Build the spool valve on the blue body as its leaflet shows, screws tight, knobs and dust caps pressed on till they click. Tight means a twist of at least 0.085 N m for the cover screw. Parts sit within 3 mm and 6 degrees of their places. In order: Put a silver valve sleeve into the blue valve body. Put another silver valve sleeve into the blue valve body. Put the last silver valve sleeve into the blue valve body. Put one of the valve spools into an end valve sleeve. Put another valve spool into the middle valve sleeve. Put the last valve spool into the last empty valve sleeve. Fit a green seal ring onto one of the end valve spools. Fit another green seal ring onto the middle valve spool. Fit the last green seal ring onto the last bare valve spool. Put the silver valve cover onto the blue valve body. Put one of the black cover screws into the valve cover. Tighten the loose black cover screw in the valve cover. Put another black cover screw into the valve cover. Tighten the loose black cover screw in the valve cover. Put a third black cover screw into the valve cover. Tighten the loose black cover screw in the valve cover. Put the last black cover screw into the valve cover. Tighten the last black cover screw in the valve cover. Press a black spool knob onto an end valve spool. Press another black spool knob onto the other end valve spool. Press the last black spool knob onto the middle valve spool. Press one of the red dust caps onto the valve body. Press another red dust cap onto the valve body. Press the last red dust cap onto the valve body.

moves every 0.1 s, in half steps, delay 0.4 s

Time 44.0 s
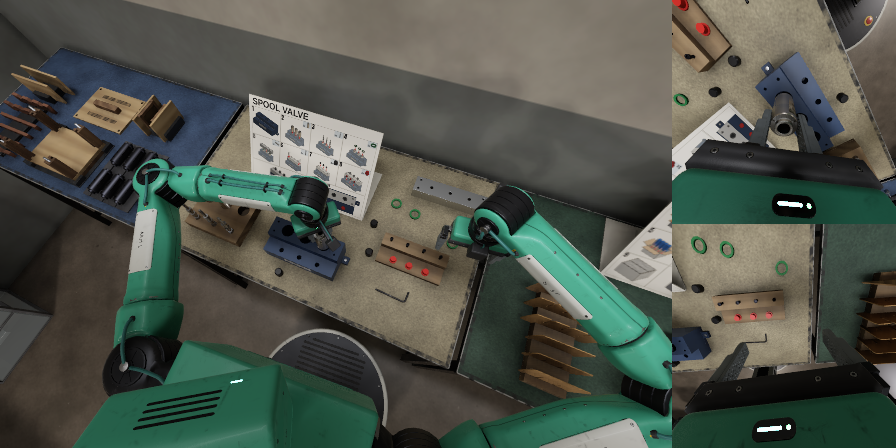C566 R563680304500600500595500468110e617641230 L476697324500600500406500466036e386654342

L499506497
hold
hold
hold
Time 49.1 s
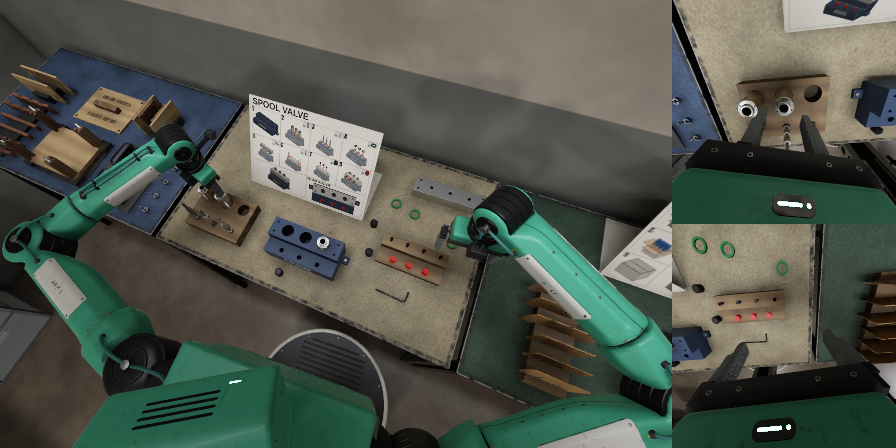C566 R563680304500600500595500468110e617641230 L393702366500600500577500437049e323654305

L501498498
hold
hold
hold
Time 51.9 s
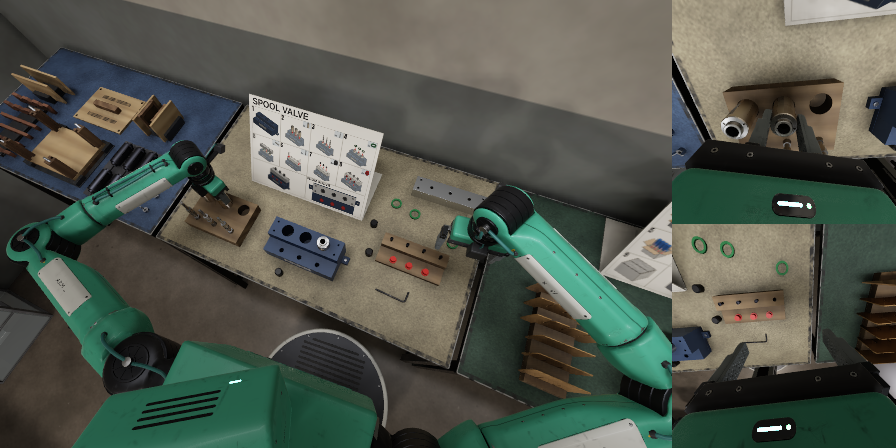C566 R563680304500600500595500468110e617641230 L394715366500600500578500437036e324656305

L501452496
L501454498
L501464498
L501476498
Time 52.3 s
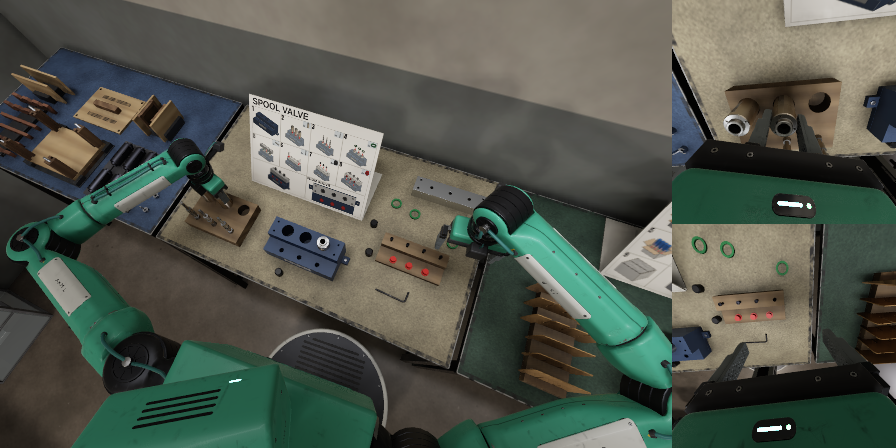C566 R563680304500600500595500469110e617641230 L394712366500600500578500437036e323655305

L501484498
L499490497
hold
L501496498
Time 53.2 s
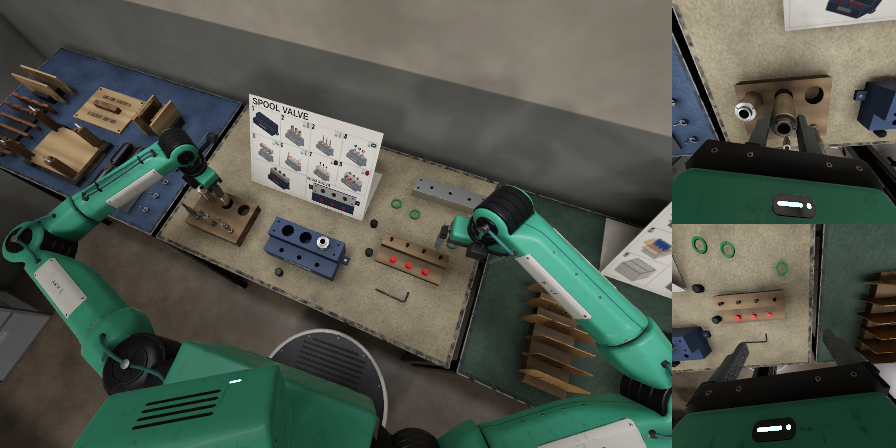C566 R563680304500600500595500468110e617641230 L394704366500600500578500437036e324654305

L585468452500542500500
L596466447500554500500
L598466446500560500500e551486553
L598468446500560500500
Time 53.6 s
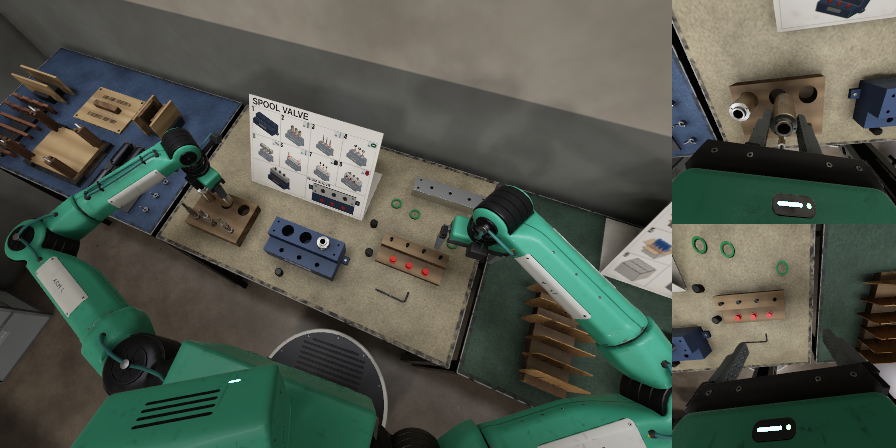C566 R562680304500600500595500468110e617641230 L400701363500600500574500433036e326654308

L596470447500560500500
L596474447500560500500
L596474447498560499500
L598476446498560499500
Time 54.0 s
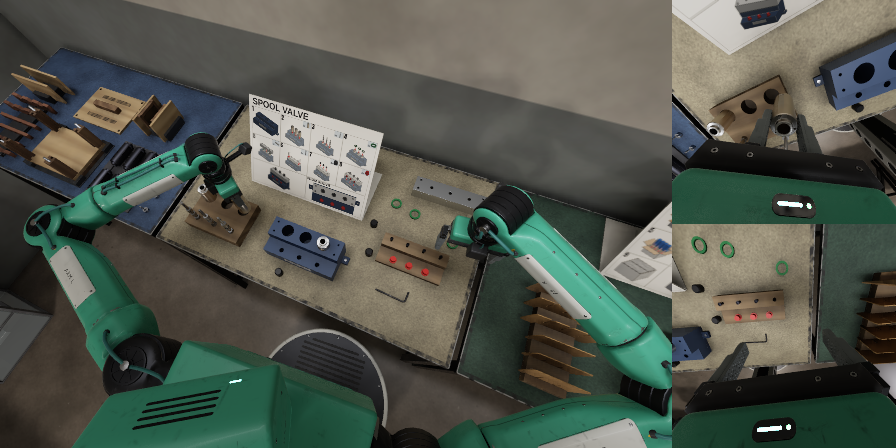C566 R563680304500600500595500468110e617641230 L420695352500600500542500409036e336652318

L596480446501560498500e587490548
L593490449501554498500e589488543
L585502454500544500500
L562518465500528500500
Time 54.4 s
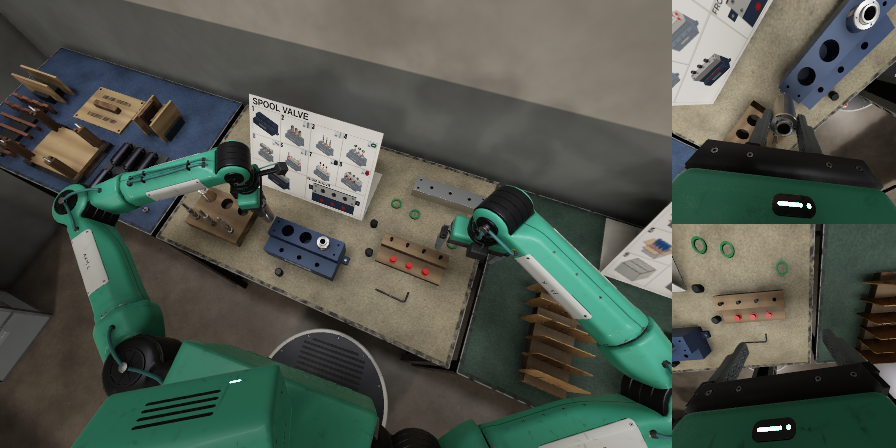C566 R563680304500600500595500468110e617641230 L441690341500600500498500400036e353651330

L535530479501514498500
L512530490
L501520496
L496510499500500500500
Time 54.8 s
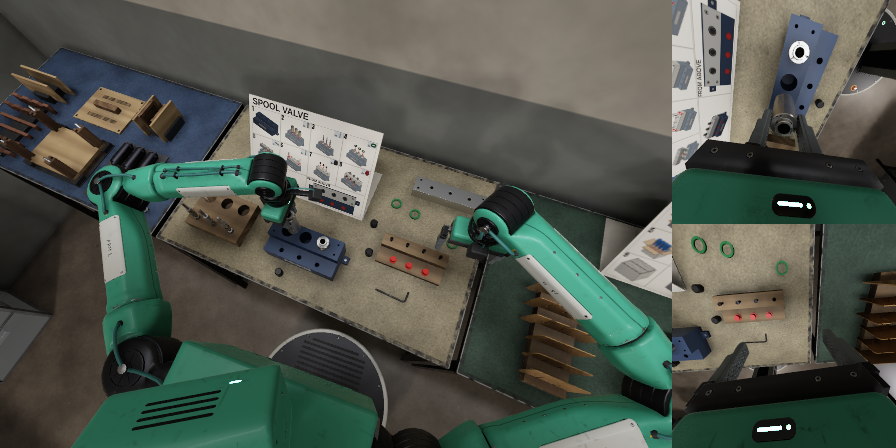C566 R563680304500600500595500469110e617641230 L460689331499600500462500407036e370650338

L496504499
hold
hold
hold
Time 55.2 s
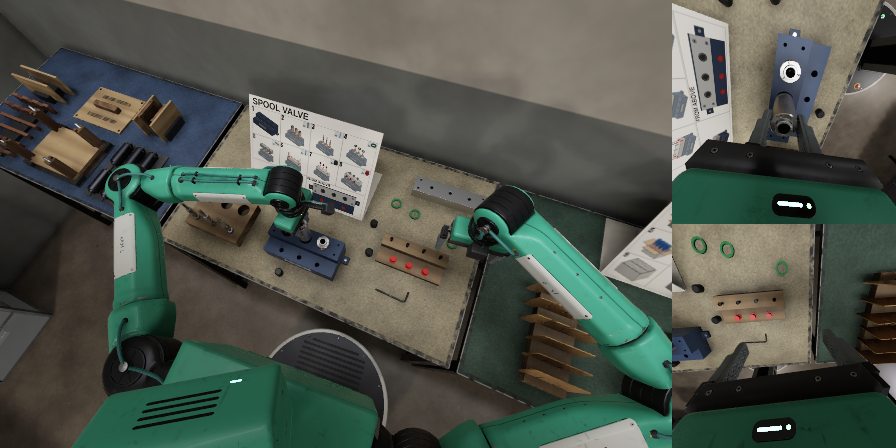C566 R563680304500600500595500469110e617640230 L463695330500600500459500409036e371653338

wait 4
L496500499
L496504499
L496508499
L499510497
L499510497
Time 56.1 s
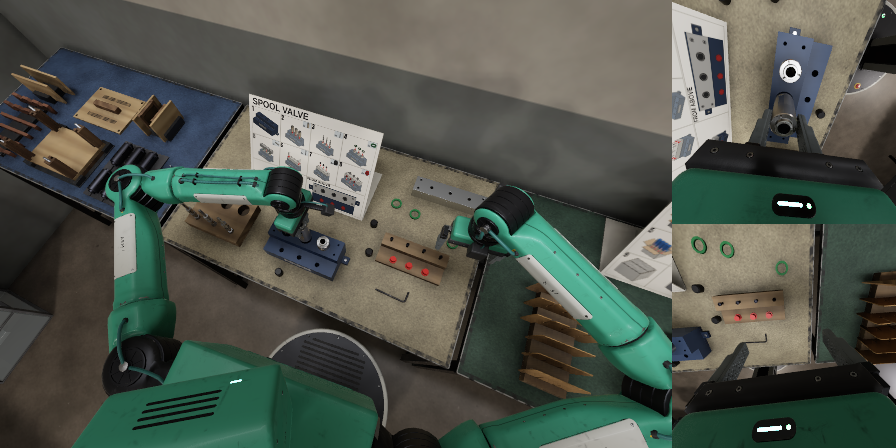C566 R563680304500600500595500468110e617641230 L463696330500600500459500409036e371653338

L499510497
L498508499
L498506499
L499502497
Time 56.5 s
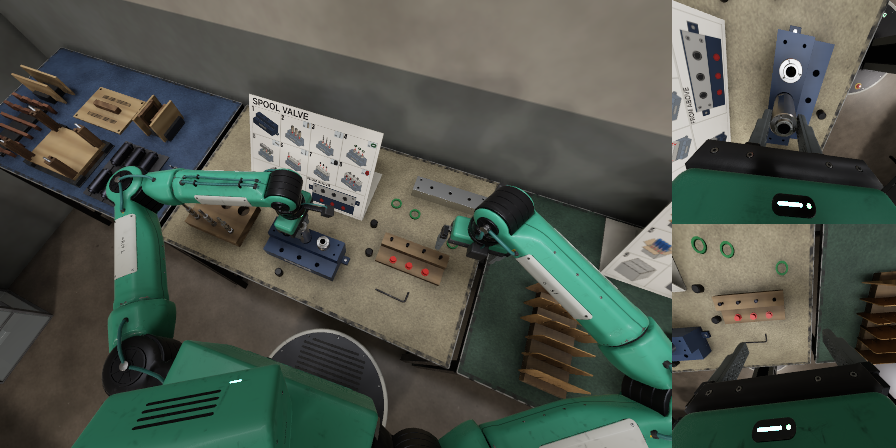C566 R563680304500600500595500468110e617641230 L463699330500600500459500409036e371654338

hold
hold
hold
L498506499
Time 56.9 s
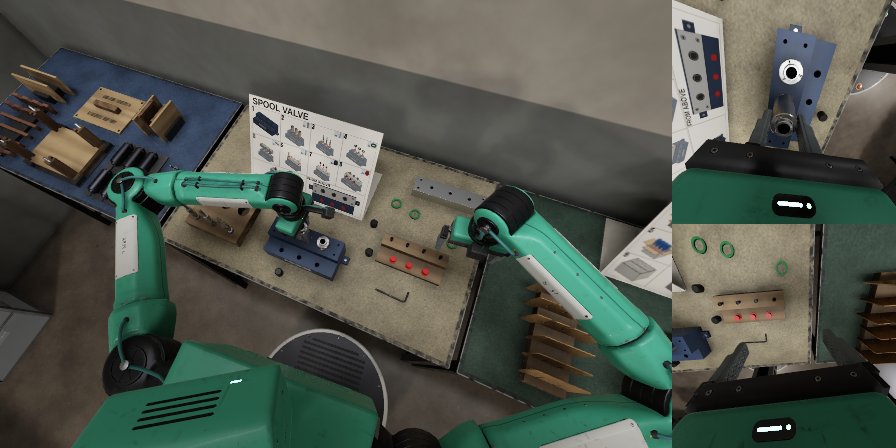C566 R563680304500600500595500468110e617641230 L463701330500600500459500409036e370656338

L498516499
L498528499
L499534497
L499536497
L498534499
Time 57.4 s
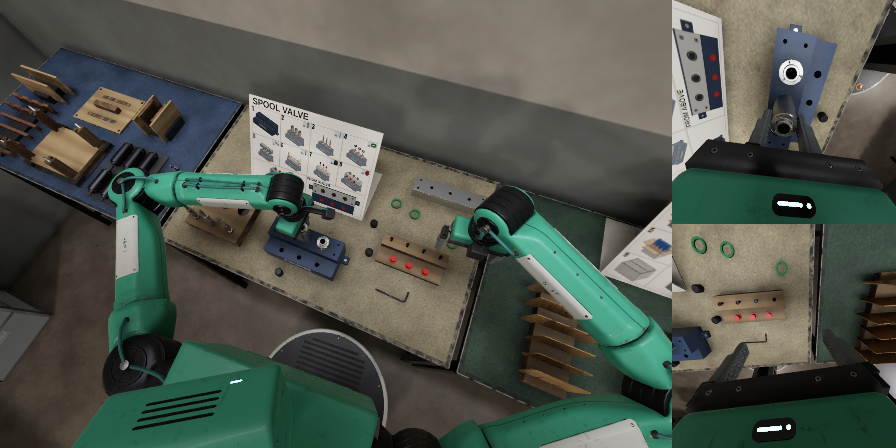C566 R563680304500600500595500468110e617641230 L463703330500600500459500409036e370657338

L498528499
L499522497
L499512497
L498506499
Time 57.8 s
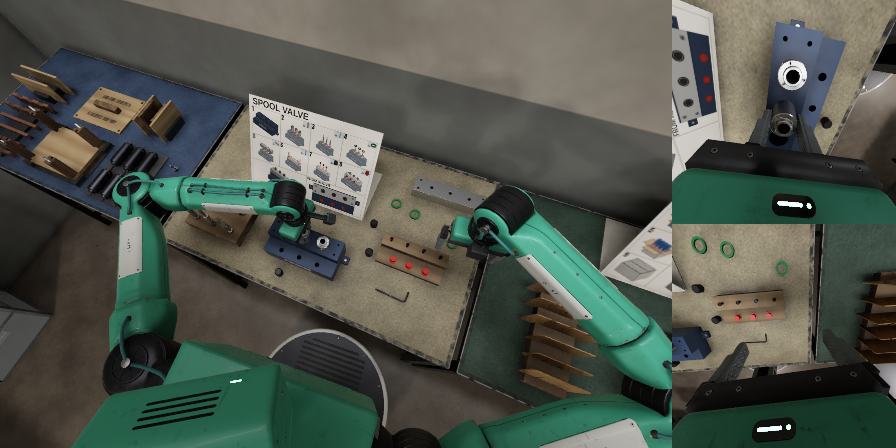C566 R563680304500600500595500468110e617641230 L463711330500600500459500409036e370661337

L498502499
hold
hold
L498504499500500500515
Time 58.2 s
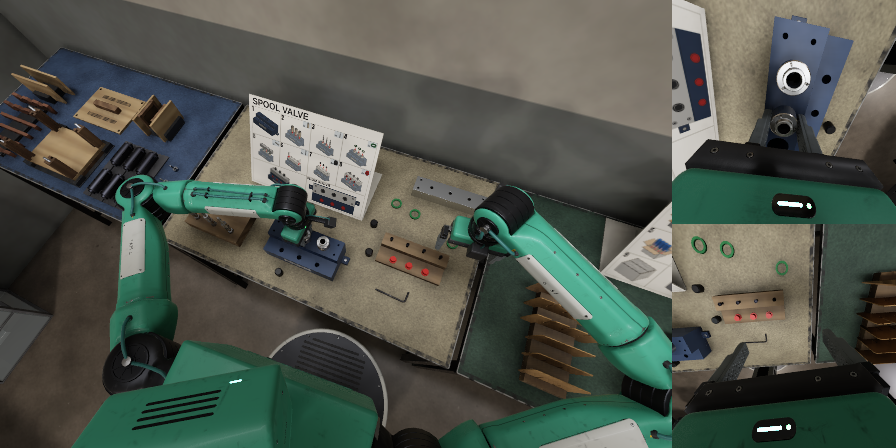C566 R563680304500600500595500469110e617640230 L463714330500600500459500409036e370663337

L498504499500500500510
hold
hold
L497486497
L497466497
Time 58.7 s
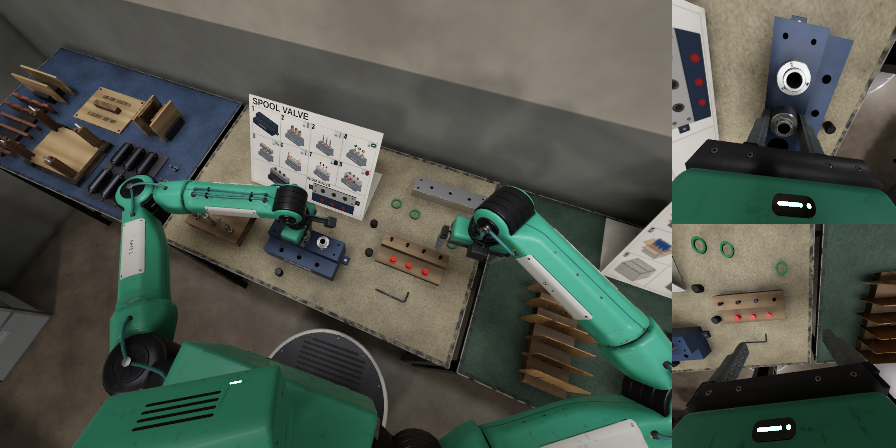C566 R563680304500600500595500468110e617641230 L463715330500600500459500409051e370663337

L496448499500500500503e499468504
L493440502500498500500
R499498497 L472446511500492500500
L444462526500482500500
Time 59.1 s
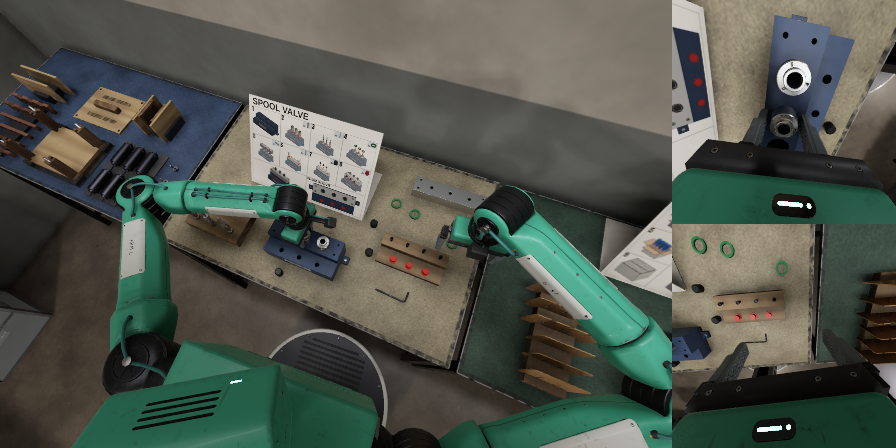C566 R563680304500600500595500469110e617641230 L462713330500600500459500409046e370662337

L420480539500468500500
L407492545500454500500
L404498548500444500500
L404498548500440500500
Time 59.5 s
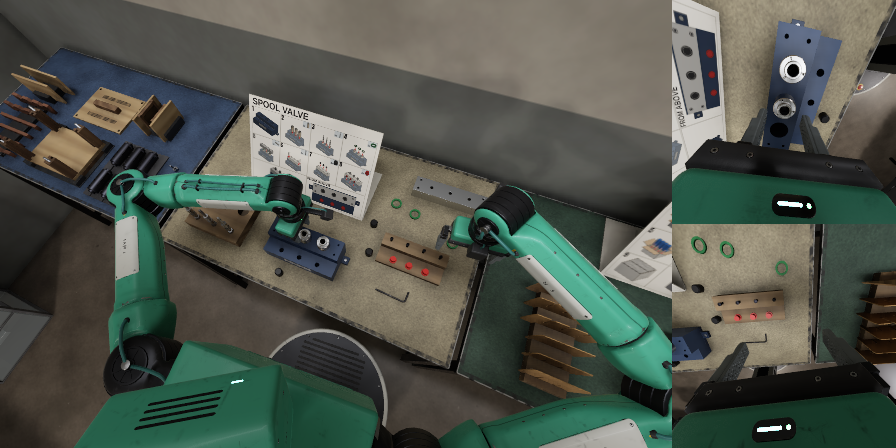C566 R563680304500600500595500468110e617641230 L459702332500600500463500407049e364655335

L404498548500440500500e427490450
L401496549500440500500
L401494549500442500500
L402494547500442500500
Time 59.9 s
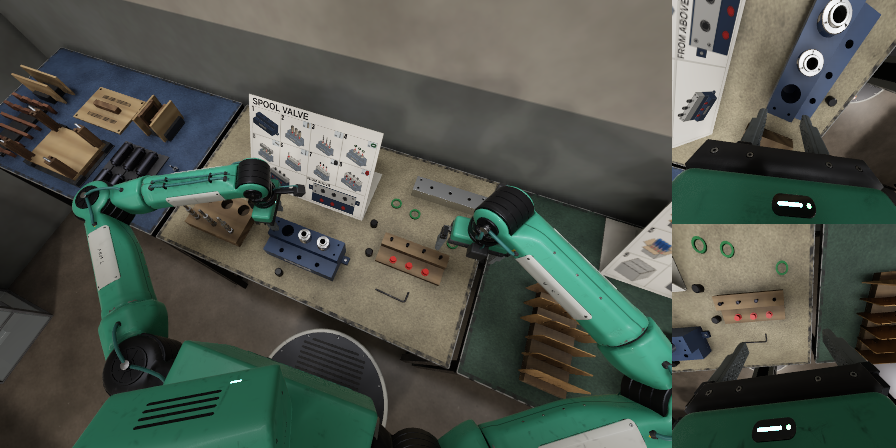C566 R563680304500600500595500469110e617641230 L439700342500600500497500400049e346655326

L403494546499442502500
L402490547501440503500
L402488547502440501500e466490460
L402488547500442500500e469488463
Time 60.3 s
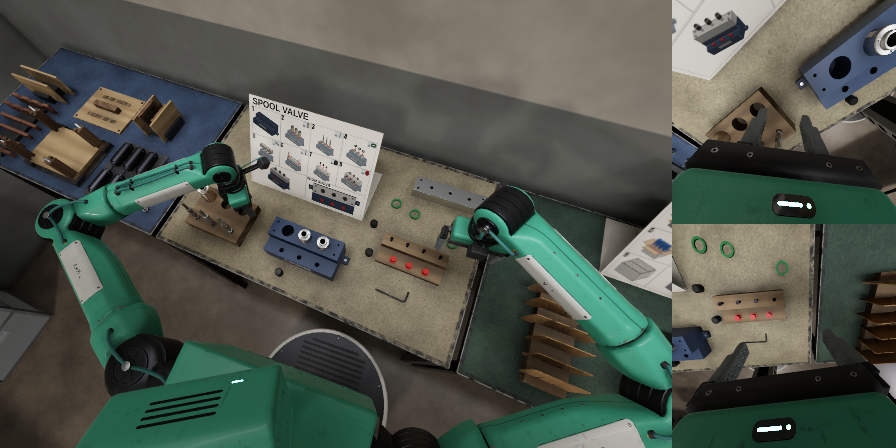C566 R563679304500600500595500468110e617641230 L419700352501600500540499408049e332654314

L405490546500448500500
L412496544501456503500
L431508537501470503500
L454522522502484501500
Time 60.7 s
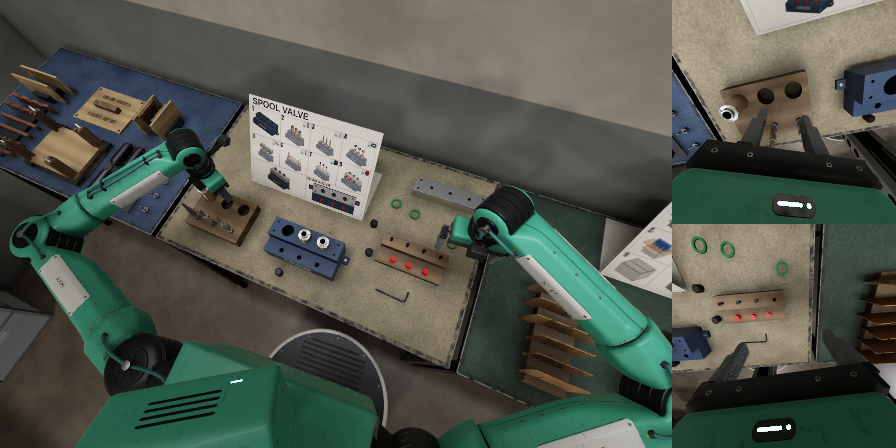C566 R563679304500600500595500468110e617640230 L397698363501600500576499435049e323652305

L478526509
L493522502
L498514499
L501508498500500500500
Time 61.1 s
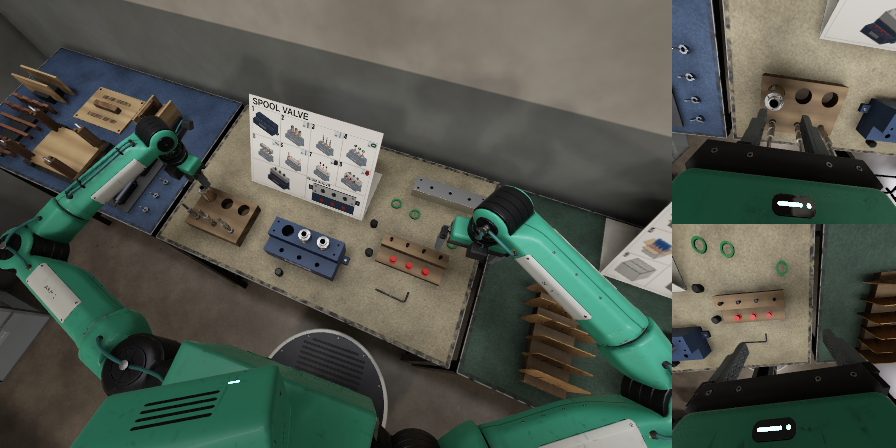C566 R563680304500600500595500468110e617641230 L380699372500600500591500459049e320653300

hold
hold
hold
hold
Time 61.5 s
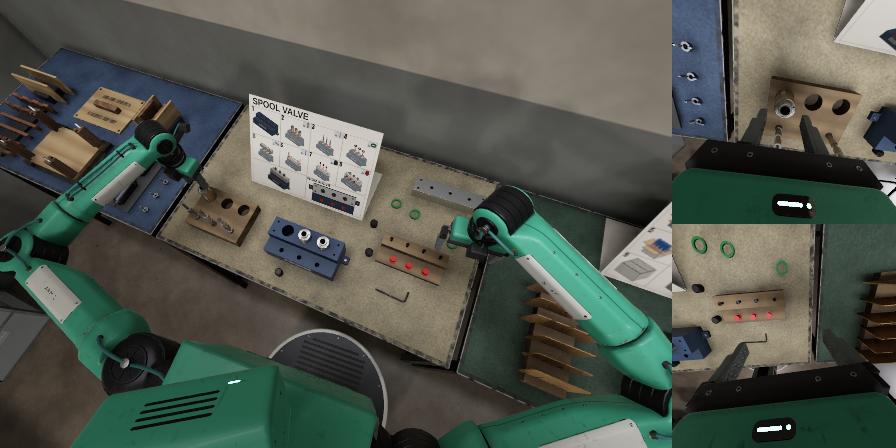C566 R563680304500600500595500468110e617641230 L378703373500600500591500459049e320654300

hold
hold
L503498497
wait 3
L501510498
L501524498
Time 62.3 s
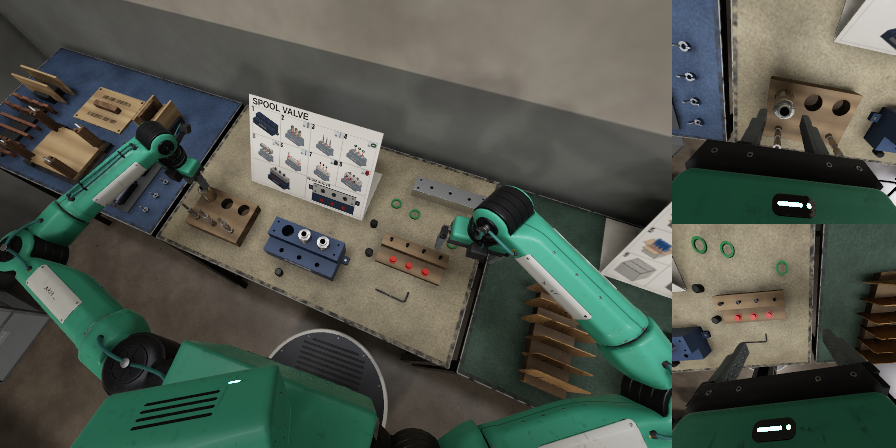C566 R563680304500600500595500468110e617641230 L379704373500600500591500460049e320654300

L501534498
L501538498
L501534496
L499526496
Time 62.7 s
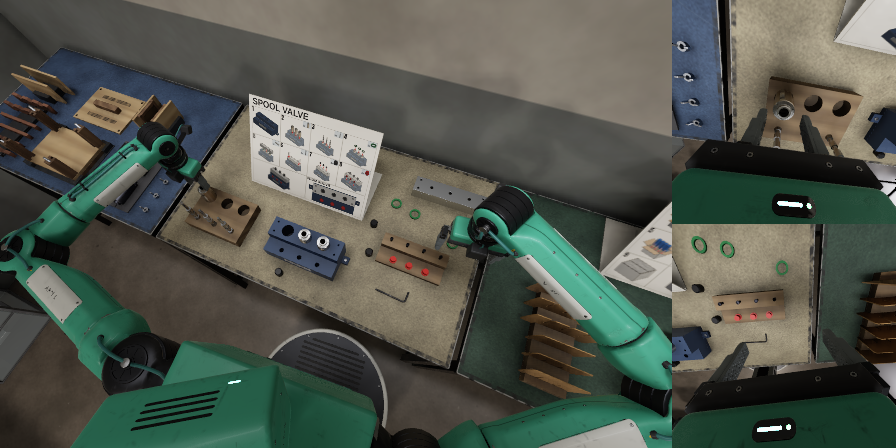C566 R563680304500600500595500468110e617641230 L379706373500600500591500460049e320654300

L499516497
L501510498
L501504498
hold
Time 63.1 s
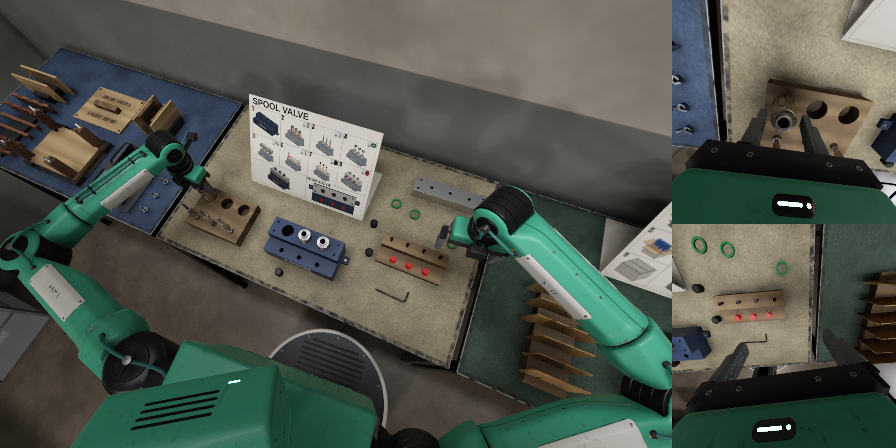C566 R563680304500600500595500468110e617641230 L379714372500600500591500460049e320656300

hold
L501498498500500500460
L501498498500500500460
L501498498500500500460
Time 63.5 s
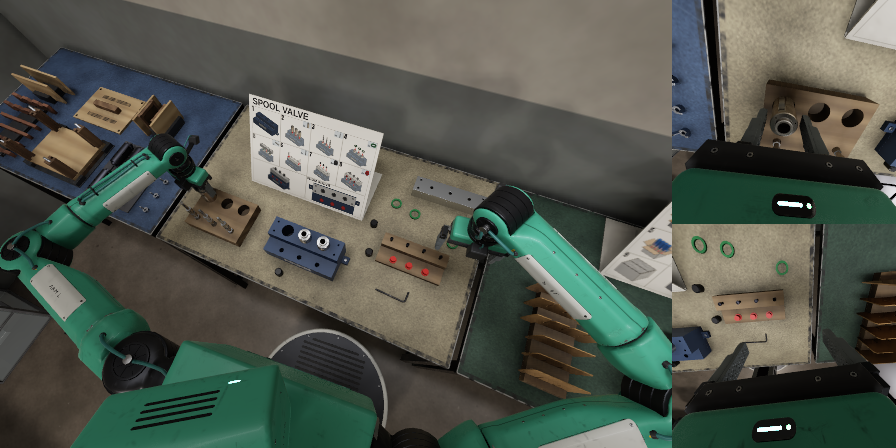C566 R563680304500600500595500468110e617641230 L379716373500600500591500460049e320656300

L501498498500500500490
L501496498500500500490
L501488498500500500490
L501476498
L501462498
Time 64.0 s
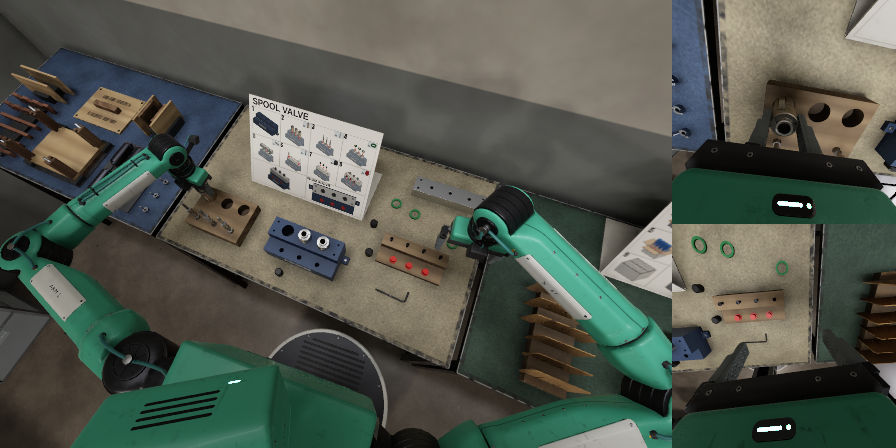C566 R563680304500600500595500468110e617641230 L379716373500600500591500460036e320656300

L501452498
L499454496
L501462496
L501474498
L501484498
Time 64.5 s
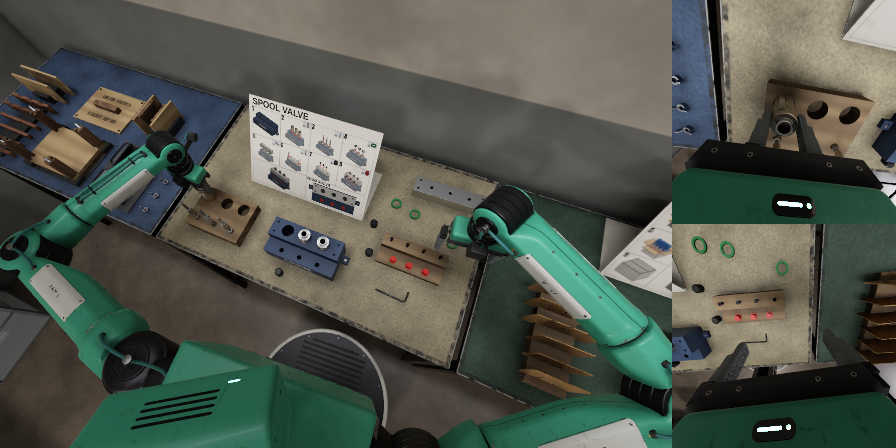C566 R563680304500600500595500469110e617641230 L379711373500600500591500460036e320655300

hold
L501494498
hold
hold
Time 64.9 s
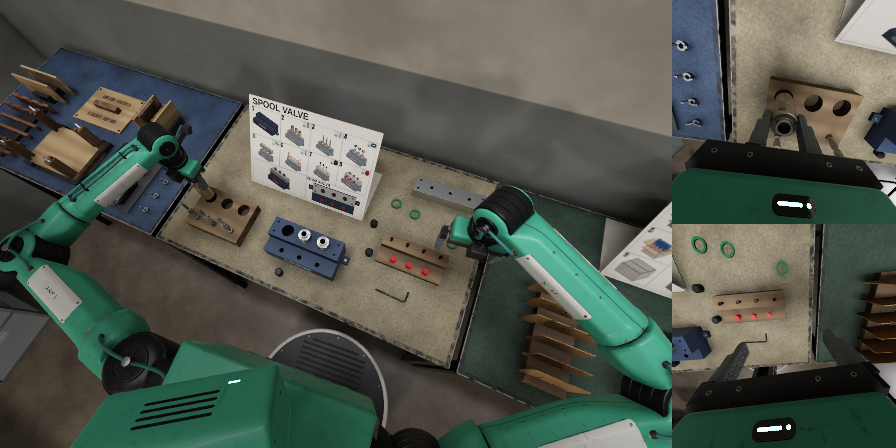C566 R563680304500600500595500468110e617641230 L379704372500600500591500460036e320654300

L519490488e504492508
L540482478
L563474468
L580470457500502500500
L585470452
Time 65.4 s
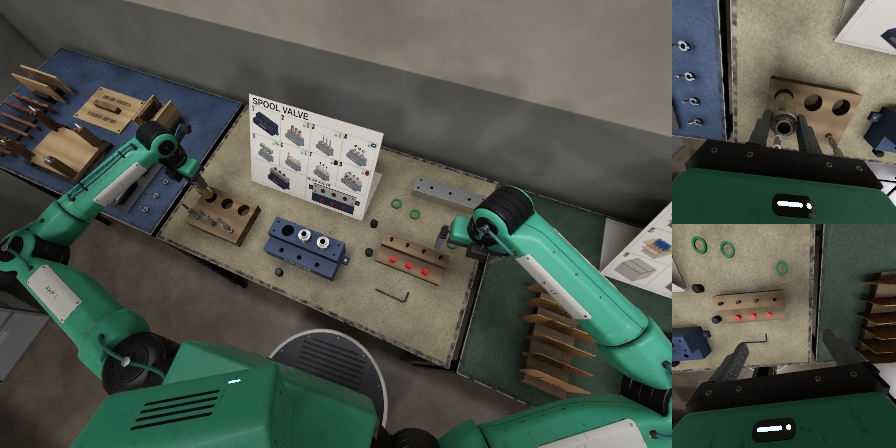C566 R562680304500600500595500468110e617641230 L380703372500600500591499460036e320654300

L585470452
L588470451500502500500
L589472449e537494543
L589474449e544488548
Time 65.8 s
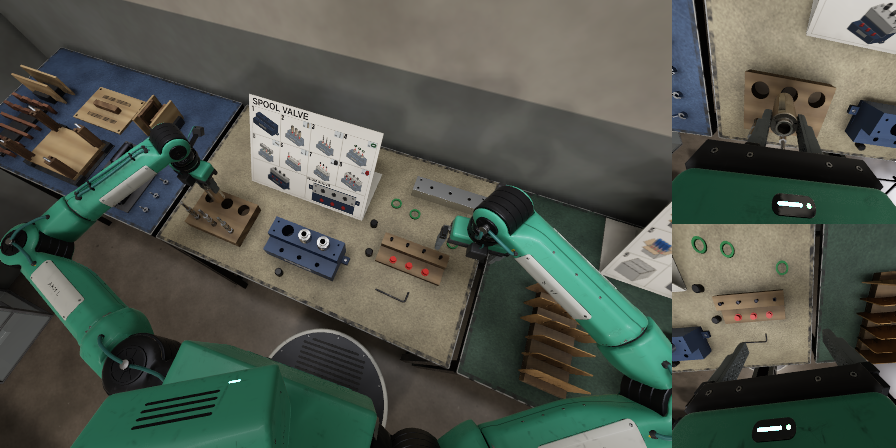C566 R563680304500600500595500468110e617641230 L395698364500600500591500459036e324653305

L588476451
L590476452500502500500
L591478450
L591482450
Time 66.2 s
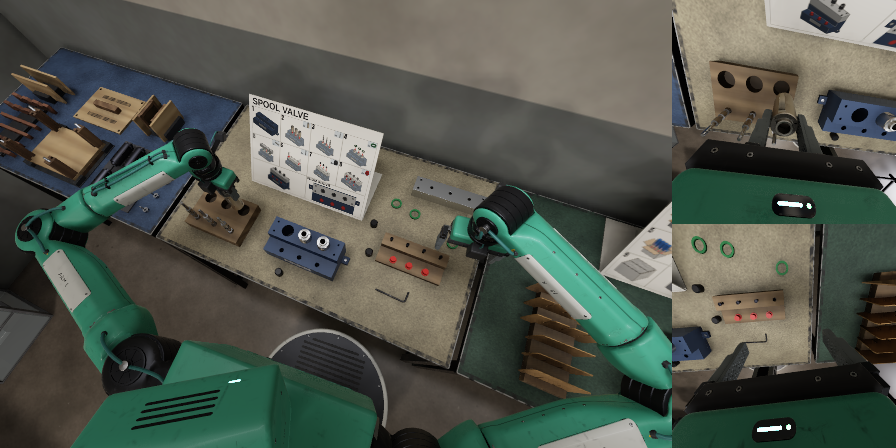C566 R563680304500600500595500468110e617641230 L414693354500600500591500458036e331652314

L585488452
L578498454e565496543
L567508461e558498534
L546520474500502500500e542506524
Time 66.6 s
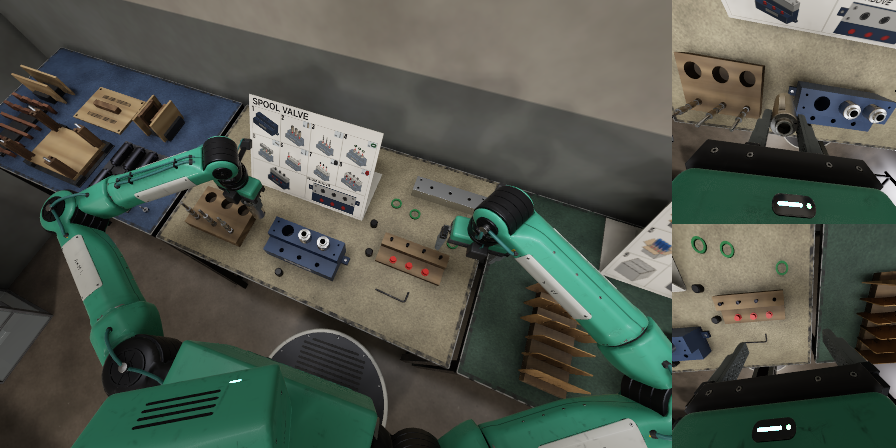C566 R563680304500600500595500468110e617641230 L434689344499600500590501457036e344651325

L524530487e521512514
L508526495e505512504
L499516496
L497508497
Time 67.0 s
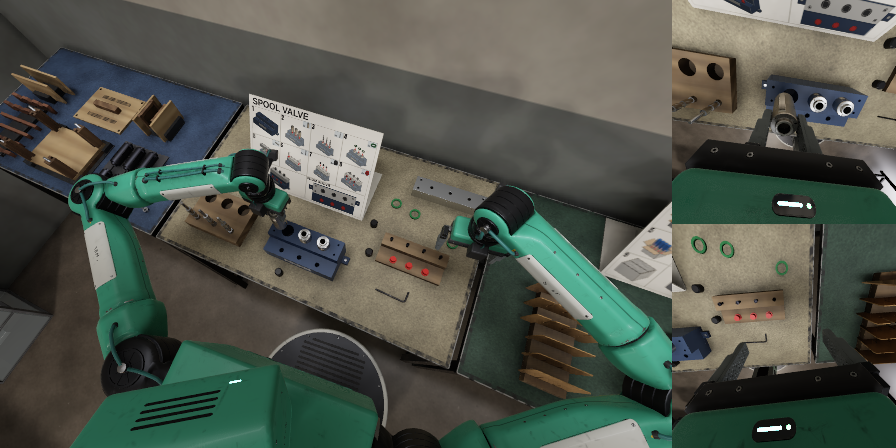C566 R563680304500600500595500469110e617641230 L448691336499600500590501457036e356650332

hold
L498500499
hold
hold
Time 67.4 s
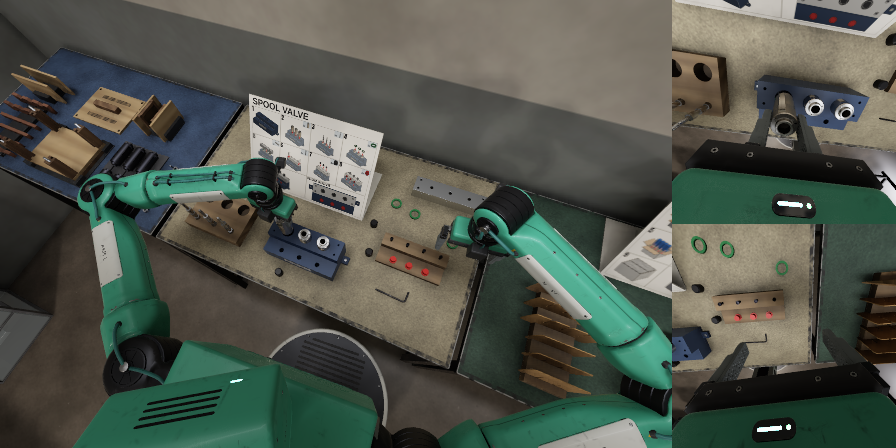C566 R563680304500600500595500469110e617641230 L449696336499600500590501457036e357652332

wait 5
L498500499
L498504499501500498500
L498508499
L499508497
L499508497
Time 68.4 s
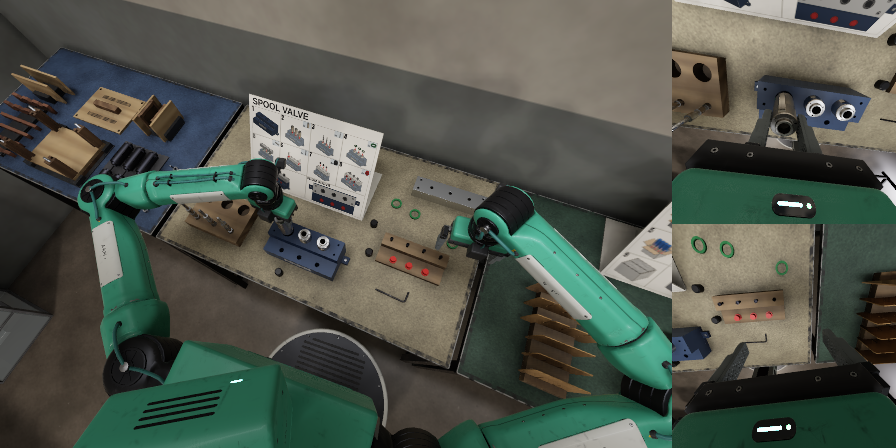C566 R563680304500600500595500468110e617641230 L449696336499600500590501457036e357653332

L499508497
L499508497
L498506499
hold
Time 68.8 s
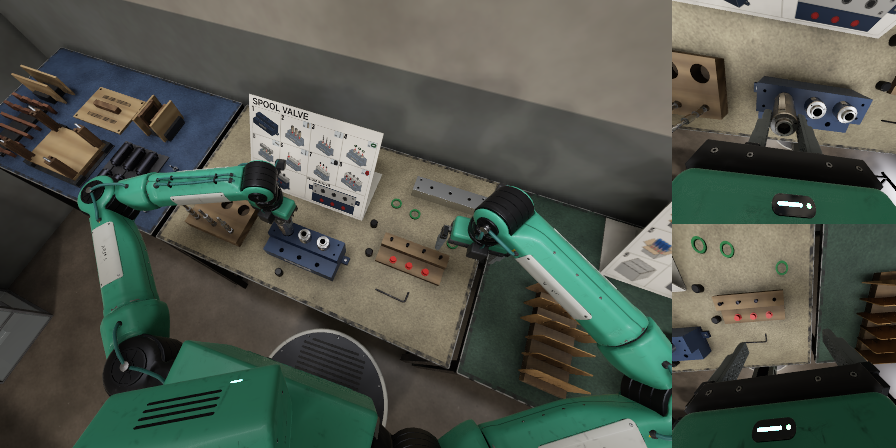C566 R563680304500600500595500469110e617641230 L449699336500600500590500457036e356654332

hold
L501496498500500500500
hold
L499498497
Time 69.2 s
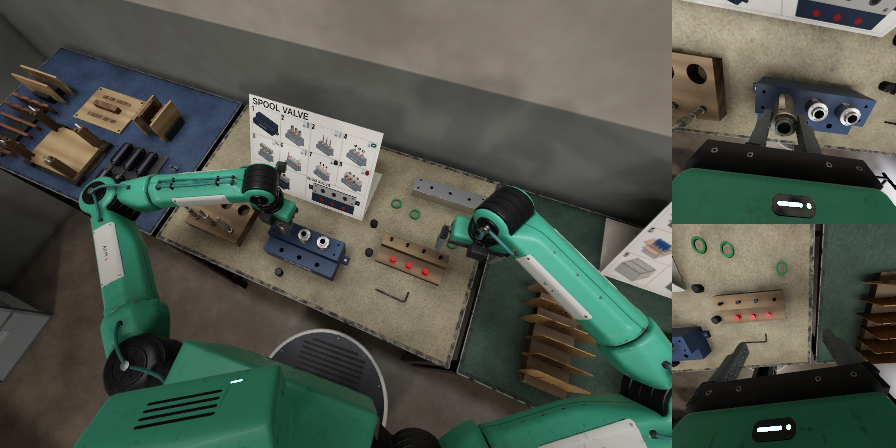C566 R563680304500600500595500468110e617641230 L449701336500600500590500457036e356655332

L499506497
L499516497
L499526497
L499534497
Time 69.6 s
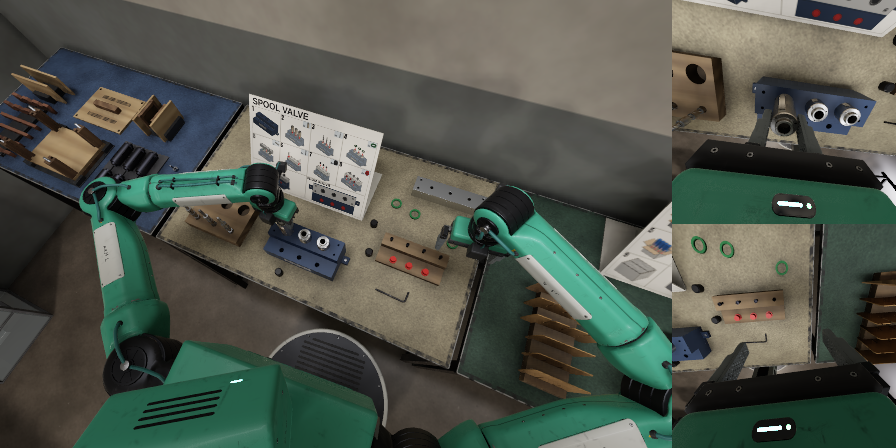C566 R563680304500600500595500468110e617641230 L449701336500600500590500457036e356655332

L498536499
L499536497
L501528498
L498522499
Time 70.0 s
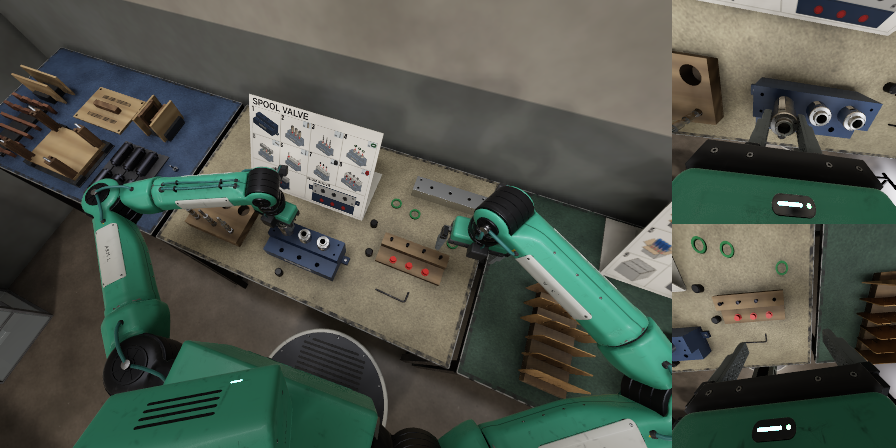C566 R563680304500600500595500468110e617641230 L449707336500600500590500457036e356658332

L498512499
L498506499
hold
hold
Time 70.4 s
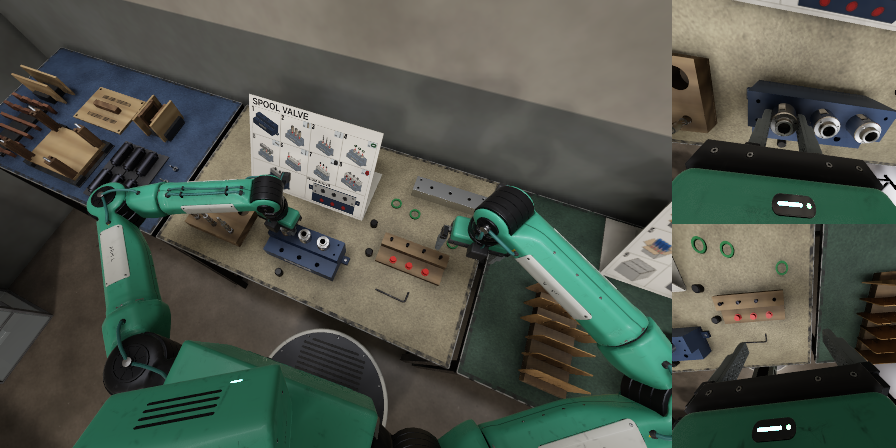C566 R563680304500600500595500468110e617641230 L449714336500600500590500456036e356661331

L501504498500500500514
L501504498500500500510
hold
hold
L499496497
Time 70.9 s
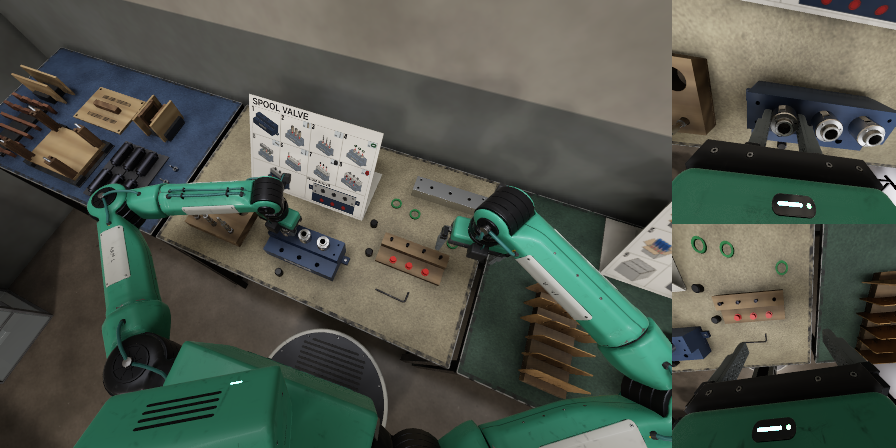C566 R563680304500600500595500468110e617641230 L449714336500600500590500457039e356662331

L498478499
L496458499500500500482
L494442498e499470502
L489436500e492468499
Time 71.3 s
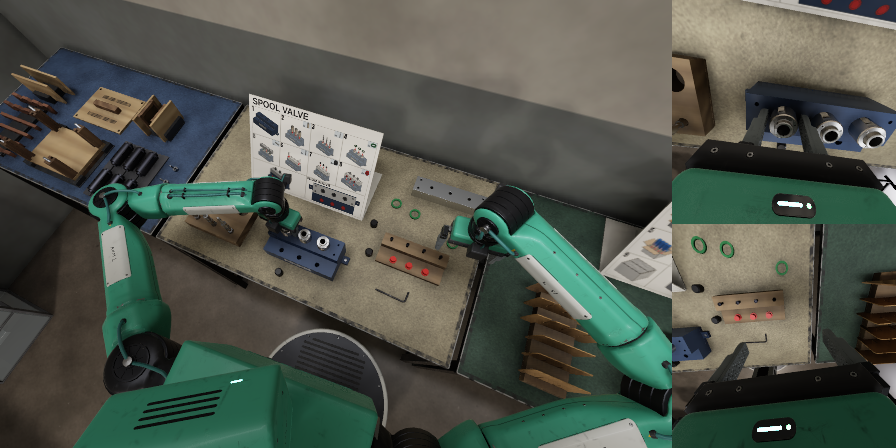C566 R563680304500600500595500469110e617641230 L449715336500600500590500457046e356662331

L464442504e475474487
L434458506e447480470
L402468513501496503500
L377476521502494505500
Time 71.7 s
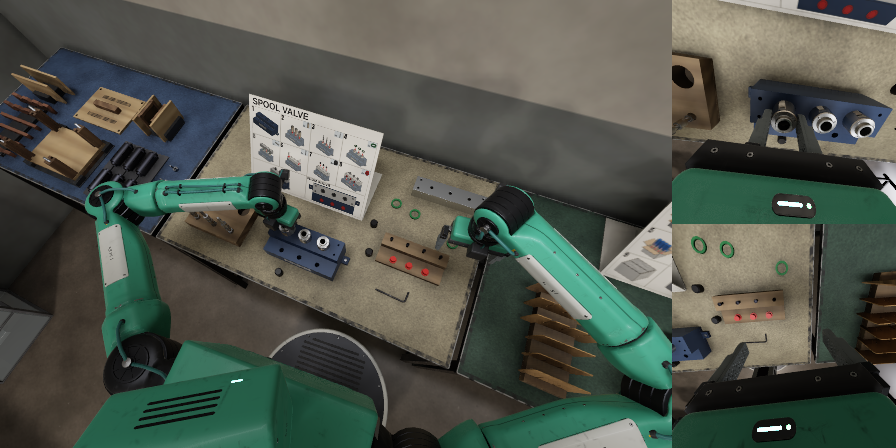C566 R563680304500600500595500468110e617641230 L449706336500600500590499456036e355656331

L378476520
L397472509
L409466505501498504500
R506500496502500501500 L413466507
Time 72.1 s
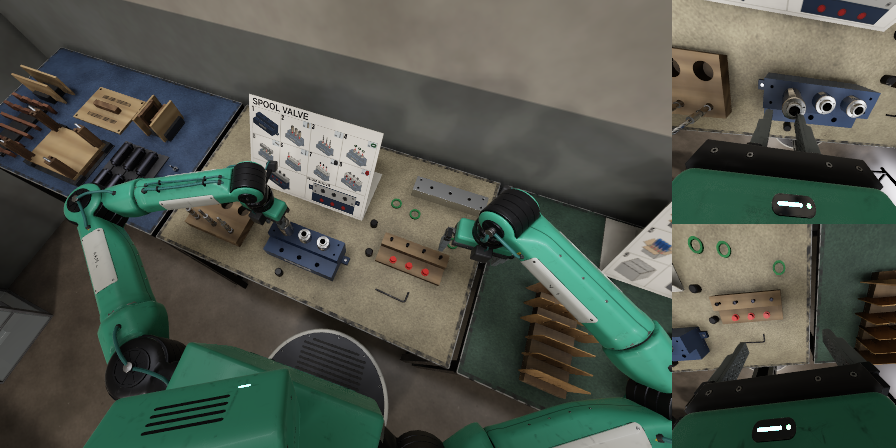C566 R564680304500600500595500468110e617641231 L436697337502600499590498457028e340653321

L419474507499498502500
R496498499 L430486506
L454508504
L477524500
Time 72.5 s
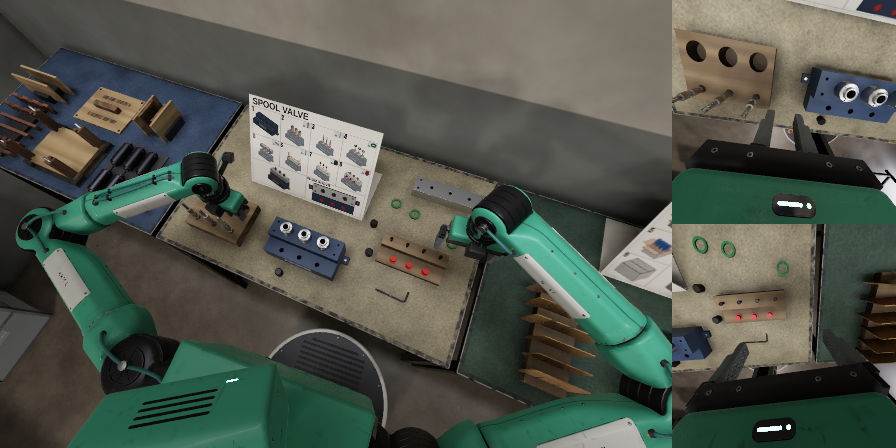C566 R563680304500600500595500468110e617641230 L413691340500600500591500459028e325651307

L492524497
L499518497
L501510498
L499504497
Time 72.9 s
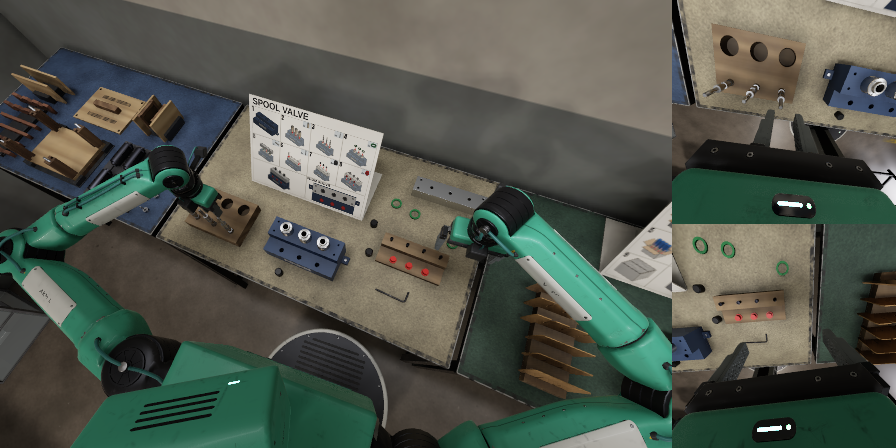C566 R562680304500600501595500469110e617641230 L401691341500600500591500459028e319652299

hold
hold
hold
hold
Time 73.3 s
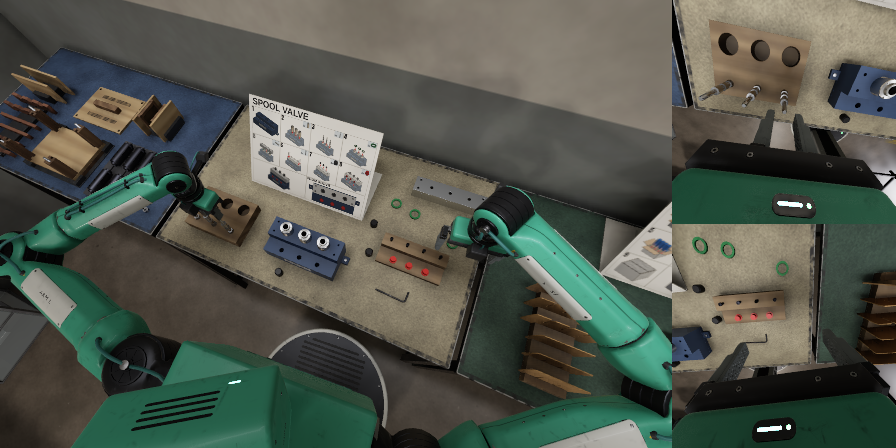C566 R563680304500600501595500469110e617641230 L400695341500600500591500459028e319652298

L503512497
L503526497
L501536496
L501538496
L501534496
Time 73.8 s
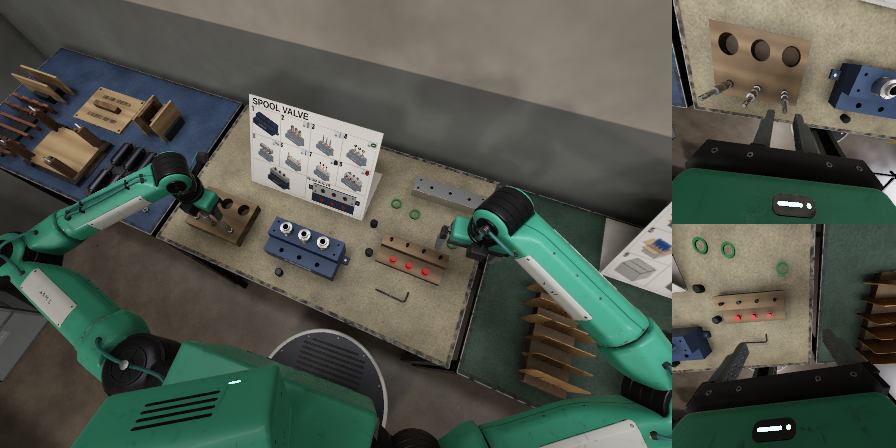C566 R563680304500600501595500469110e617641230 L400696341500600500591500459028e319652298

L501524498
L498516499
L498510499
L501504498
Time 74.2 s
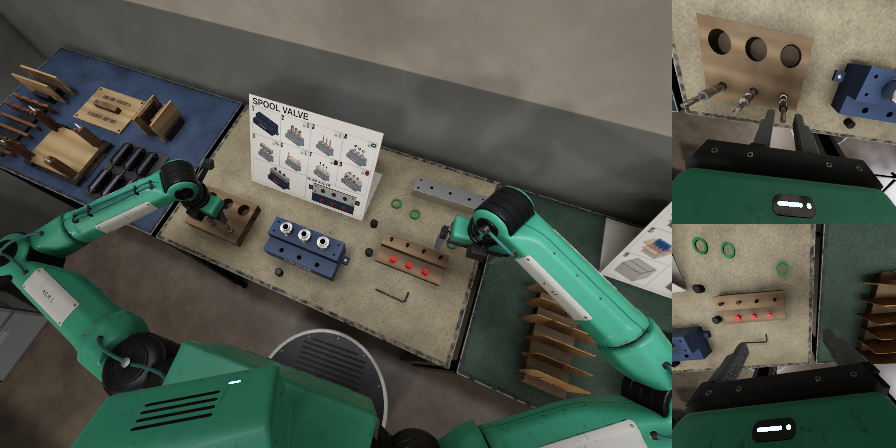C566 R563680304500600501595500469110e617641230 L401704341500600500591500459028e319654298

L501502498
hold
hold
L501498498500500500472
